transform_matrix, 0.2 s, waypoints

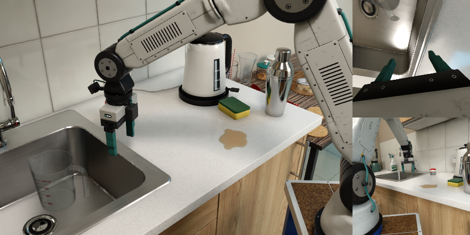R 800 -224 971, 0 0 -100, -33 -94 0, 87. Camera 630 625 1533, 3 -87 -50, -100 -4 1
matrix: 0.944 -0.330 0.002 0.800 -0.330 -0.944 -0.004 -0.224 0.004 0.003 -1.000 0.971; gripper: 0.087

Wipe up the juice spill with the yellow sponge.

matrix: 0.912 -0.411 0.002 0.752 -0.411 -0.912 -0.005 -0.246 0.003 0.003 -1.000 0.971
